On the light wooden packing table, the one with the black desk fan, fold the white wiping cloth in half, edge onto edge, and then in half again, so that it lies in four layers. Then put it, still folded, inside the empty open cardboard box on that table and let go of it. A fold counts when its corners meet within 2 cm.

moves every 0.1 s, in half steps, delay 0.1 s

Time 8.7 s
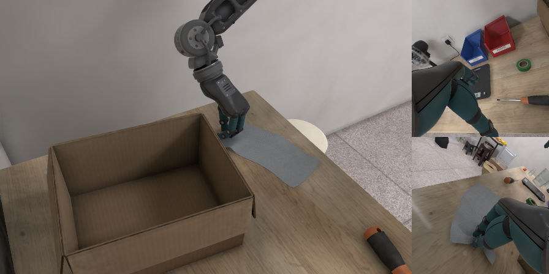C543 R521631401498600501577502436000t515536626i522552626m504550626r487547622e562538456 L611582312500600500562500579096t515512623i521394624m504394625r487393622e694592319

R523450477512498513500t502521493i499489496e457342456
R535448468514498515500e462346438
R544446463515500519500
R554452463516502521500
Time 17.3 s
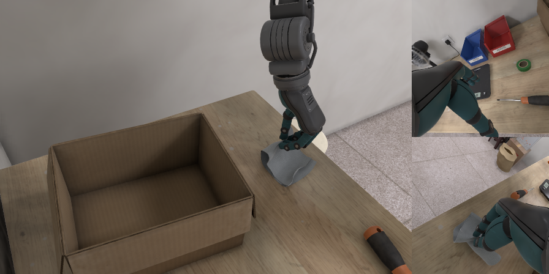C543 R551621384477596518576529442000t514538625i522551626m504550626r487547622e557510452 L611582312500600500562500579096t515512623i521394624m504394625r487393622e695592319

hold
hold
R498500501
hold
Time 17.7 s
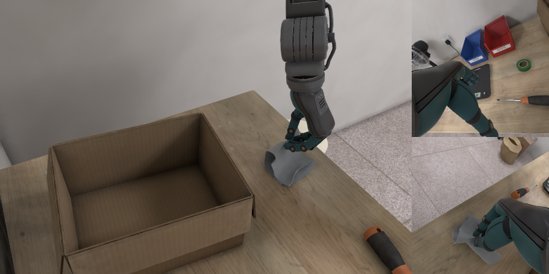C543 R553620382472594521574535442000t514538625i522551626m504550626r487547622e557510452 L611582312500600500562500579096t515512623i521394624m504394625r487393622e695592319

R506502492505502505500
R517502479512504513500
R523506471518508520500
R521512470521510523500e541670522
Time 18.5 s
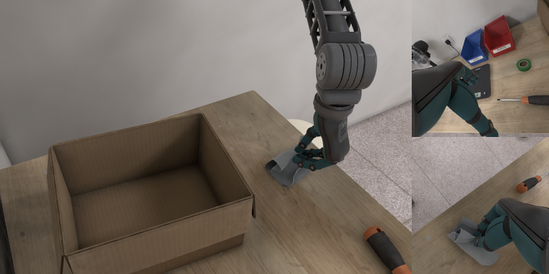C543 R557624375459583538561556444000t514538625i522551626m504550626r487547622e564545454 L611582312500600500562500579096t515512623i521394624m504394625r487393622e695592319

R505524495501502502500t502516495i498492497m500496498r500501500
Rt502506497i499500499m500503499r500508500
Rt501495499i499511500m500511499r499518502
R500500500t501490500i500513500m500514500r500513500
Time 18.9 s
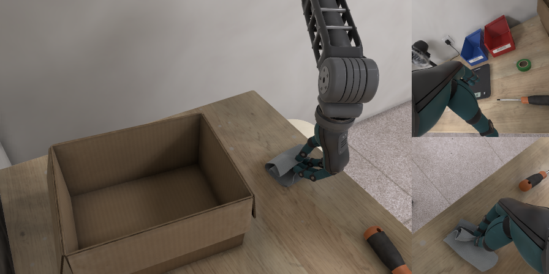C543 R558628374458582539559557444000t514539624i521553626m504553625r487552622e566552452 L611582312500600500562500579096t515512623i521394624m504394625r487393622e695592319

Rt501488501i500512500r501509499
Rt500493501r501504499
Rt500498500i500502500
hold
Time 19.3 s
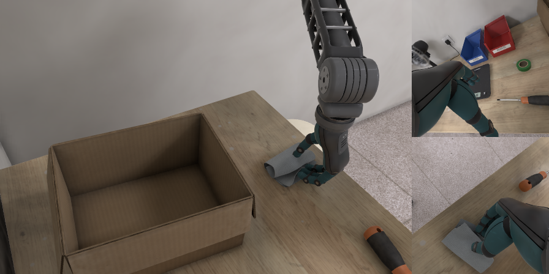C543 R558628374458582539560557444023t515528625i521566625m504565626r488565622e566552452 L611582312500600500562500579096t515512623i521394624m504394625r487393622e695592319

R498496501497500497500t500496500i500504500m500505500r500505500
R499488502489500489500
R495480505483500482500t500492500i500508500m500508500r500508500
R495478505480500479500
R495478503480500479500
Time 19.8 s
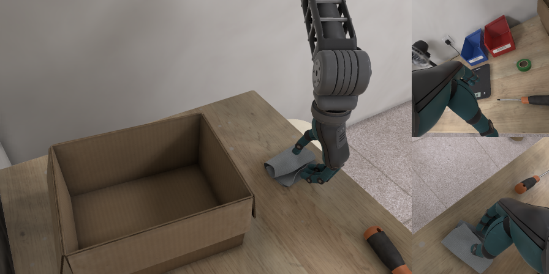C543 R558626374464587534563549440032t515523625i521571625m504571626r488571622e565546455 L611582312500600501562500579096t515512623i521394624m504394625r487393622e695592319

R495480505480500479500i500501500
R493480506482500480500e483424507
R493482506485500481500e493452506
R497484503485498483500e516498523
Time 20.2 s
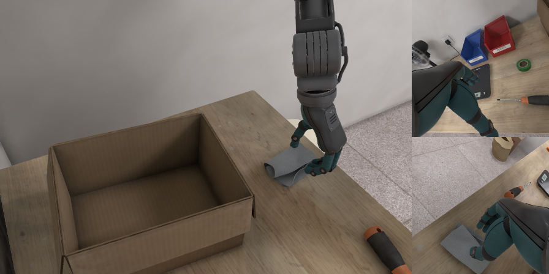C543 R558622375477595521569531435040t515520624i521575625m504575626r488575622e562531458 L611582312500600501562500579096t515512623i521394624m504394625r487393622e695592319

R498486507485498483500
R495486512483500482500
R492486515480500480500
R490488517480500479500
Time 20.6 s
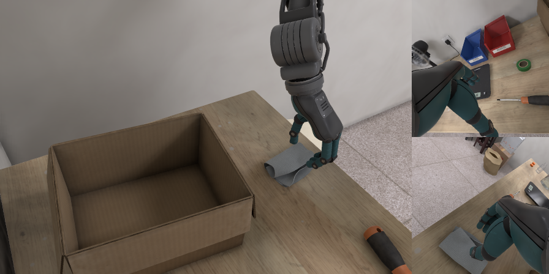C543 R557619375489599510573515433040t515520624i521575625m504575626r488575622e567534463 L611582312500600501562500579096t515512623i521394624m504394625r487393622e695592319

R493494514485500483500
R495498505
hold
hold
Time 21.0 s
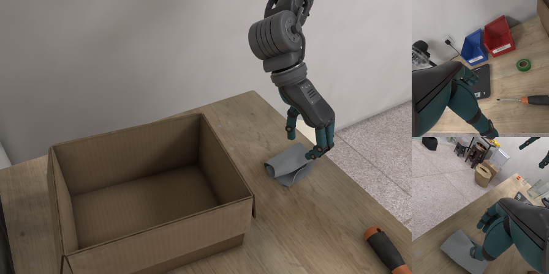C543 R556617377500600499574500433040t515520624i521575625m504575626r488575622e573541467 L611582312500600501562500579096t515512623i521394624m504394625r487393622e695592319

hold
R493504496500506500500t500505500i500495500m500494500r500495500
R483508490500514500500
R477512483500522500500t500505500i500495500m500494500r500495500
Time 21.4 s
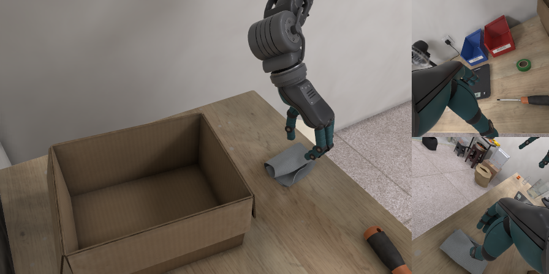C543 R556617377500600500573500432038t515521624i521573626m504573626r488573622e573540467 L611582312500600500562500579096t515512623i521394624m504394625r487393622e695592319

R476514482500524500500t500504500i500494500m500494500r500495500
R474518482500526500500t500504500i500495500r500495500
R474520482500526500500t500500499i500499500m500499500
R477524483500522500500t500505499i500497499m500498499
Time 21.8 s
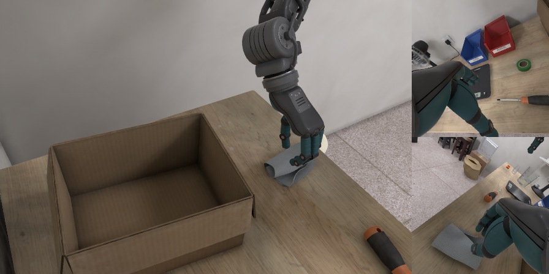C543 R551620374500600500561500421024t515527624i521566626m504565626r488566622e572541465 L611582312500600500562500579096t515512623i521394624m504394625r487393622e695592319

R482526486500518500500t500502500i500499500m500500499
R487530489t500503499i500497499m500498499
R492530492t501507498i500495499m500497499
R495528495t501512497i500492498m500496499
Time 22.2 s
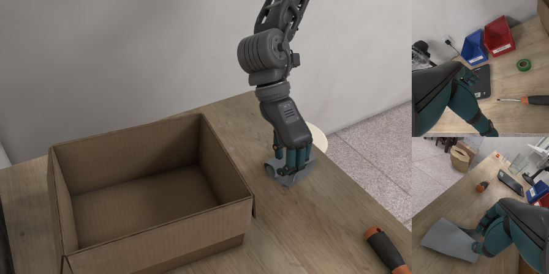C543 R547625371501600500551500414019t515530624i521564625m504564625r488565622e570543463 L611582312500600500562500579096t515512623i521394624m504394625r487393622e695592319

R499524496m500496499r500498500
R500520500t499493502i500505501m500503501r500501500
R500514500t499495503i500501502m500498501r500495500
R499510502i500500502r500495500
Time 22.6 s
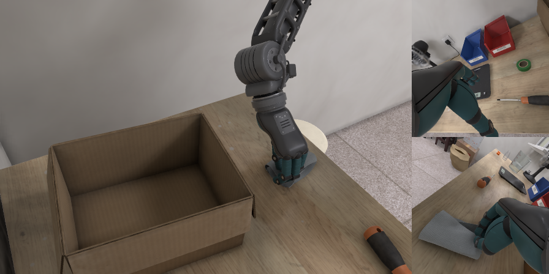C543 R546630370500600500551500414006t516538622i521558624m504561624r488564622e570547461 L611582312500600500562500579096t515512623i521394624m504394625r487393622e695592319

R497504505t500501501i500496500m500496500r500494500
R496502507t500503501i500494500m500496500r500494500
R496500507t499503500i500495500m500496500r500494500
R497500505t499504500i500495500m500496500r500494500
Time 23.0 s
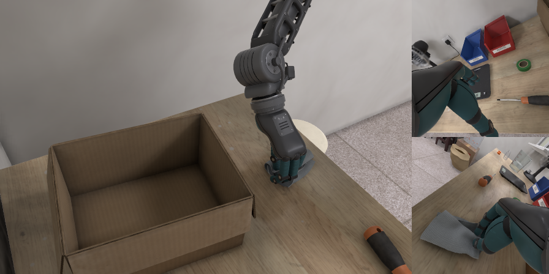C543 R546631371500600500551500414006t516536624i521557625m504557625r488557622e571547461 L611582312500600500562500579096t515512623i521394624m504394625r487393622e695592319

R497500505t499504500i500494499m500495500r500494500
R498502507i500494499m500495500r500494500
R498502507t500506500i500494499m500494500
Rt500503499m500494499
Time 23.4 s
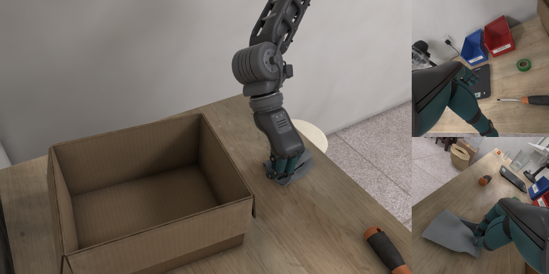C543 R545631372500600500551500414000t515538625i521552626m504553626r488549622e571547461 L611582312500600500562500579096t515512623i521394624m504394625r487393622e695592319

R501500502501500502500t500508497i499495498m500497498
R503494497505494505500t500515495i499492497m500496497
R506488492510488508500t501521493i499490496m501495497
R512488484513482509500
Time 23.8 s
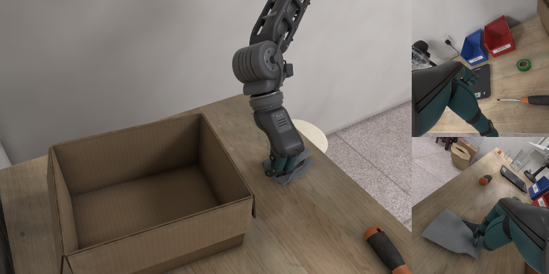C543 R545631372499600501552502414000t515537625i521550625m504550625r488547622e570546461 L611582312500600501562500579096t515512623i521394624m504394625r487393622e695592319

R518492481513480509500i498490496
R520500480513480509500m500496498
R516504483513484509500
R510504489508490506500
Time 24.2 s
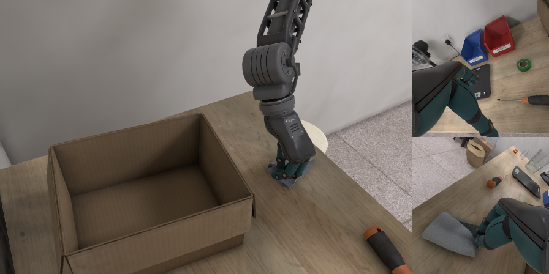C543 R548629369492599510562513422000t515539625i521550625m504549625r488547622e566545457 L611582312500600500562500579096t515512623i521394624m504394625r487393622e695592319

hold
hold
R500500500
hold
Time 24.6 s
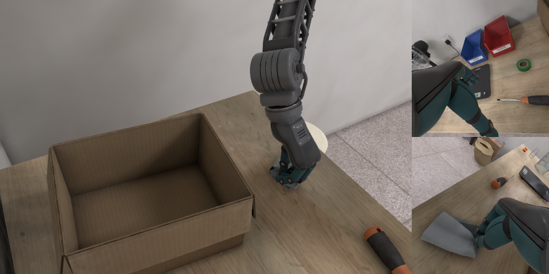C543 R549630368488599513565517426000t515539625i521550625m504549625r488547622e566546456 L611582312500600500562500579096t515512623i521394624m504394625r487393622e695592319

R503500497502498499500
R507498494502496501500
R510496489503494503500
R511496489503492503500
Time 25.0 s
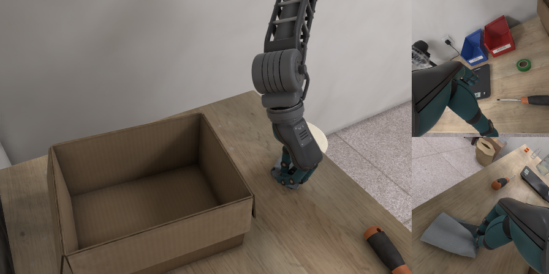C543 R550630368488598514566518427000t515539625i521550625m504549625r488547622e566547455 L611582312500600500562500579096t515512623i521394624m504394625r487393622e695592319

R510498491503494503500t502516494i499492497m500498499r500501500
Rt501506497i500503500m500505500r499508500
Rt500494499i500512501m500513501r500513501
Rt501490499i500515501m500515500r500515500
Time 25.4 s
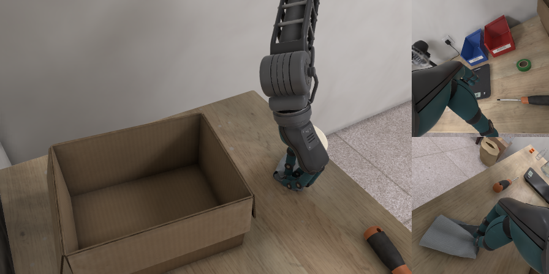C543 R551629366485598515568521430000t514538625i521551626m504552625r487552622e565548454 L611582312500600500562500579096t515512623i521394624m504394625r487393622e695592319

Rt501489500i500516500m500511500r500511499
Ri500507499m500505500r500506499
Rt500498500i500501499
hold
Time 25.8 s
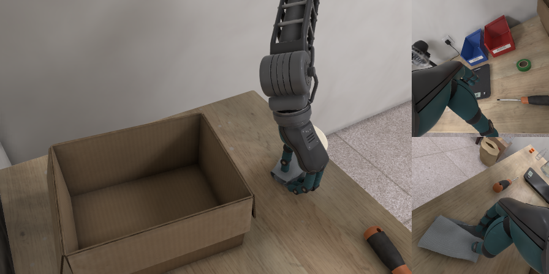C543 R551629366485598515568521429023t515528624i521566626m504565625r487566621e565548454 L611582312500600500562500579096t515512623i521394624m504394625r487393622e695592319

R502496499499498498500t500496500i500504500m500505500r500505500
R503488497497496497500
R503480497497496495500t500492500i500508500m500508500r500508500
R504474499495496495500
R503468503494494493500
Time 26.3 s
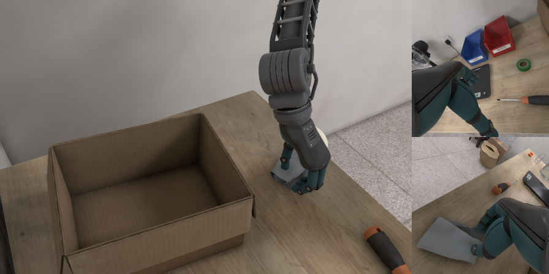C543 R552627366487598513570518431033t515524624i521571626m504571625r487571621e565547454 L611582312500600500562500579096t515512623i521394624m504394625r487393622e695592319

R507466511494494491500i500501500
R508466521491494490500
R511472532491492490500
R512478538491492490500e500442523
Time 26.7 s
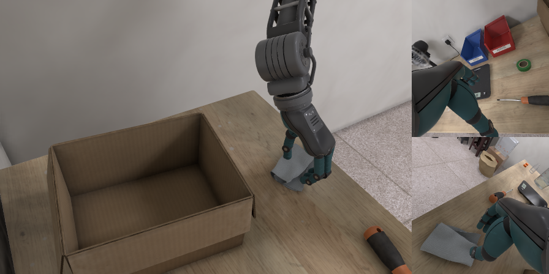C543 R553621367492599508573511433040t515520624i521575626m504575625r487575621e564540457 L611582312500600501562500579096t515512623i521394624m504394625r487393622e695592319

R514486536493494489500
R515492531494494491500
R514496527494494493500
R510498520
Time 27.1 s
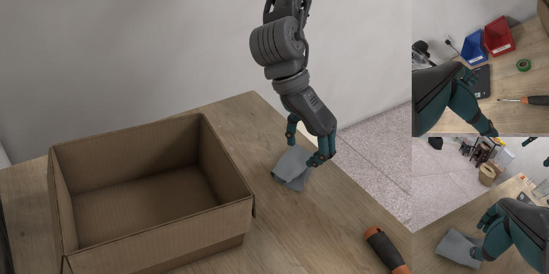C543 R556617374498600502577502436040t515520624i521575626m504575625r487575621e566534462 L611582312500600501562500579096t515512623i521394624m504394625r487393622e695592319

hold
hold
hold
R490506494499498498500t500490500i500510500m500510500r500510500
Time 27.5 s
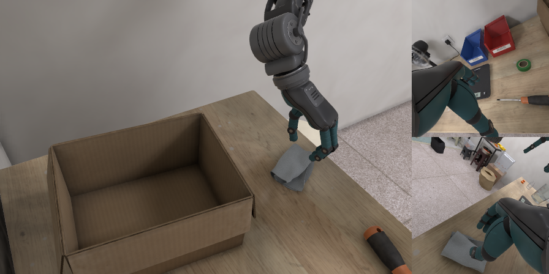C543 R557617376500600500578500438040t515520624i521575626m504575625r487575621e569536465 L611582312500600501562500579096t515512623i521394624m504394625r487393622e695592319

R484514488499494498500
R476520482499492498500t500492500
R474524482498492501500
R477528485498492501500
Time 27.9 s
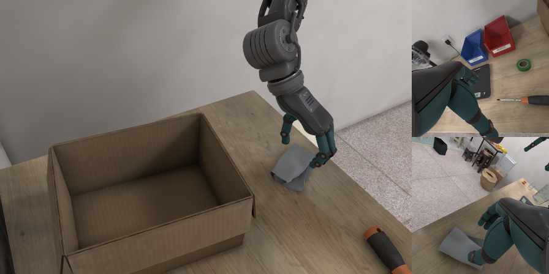C543 R555619374501600500580499440058t515510624i521584626m504584625r487584622e564534460 L611582312500600500562500579096t515512623i521394624m504394625r487393622e695592319

R486534487499492498500
R491536488
R494536491500498500500
R495534497
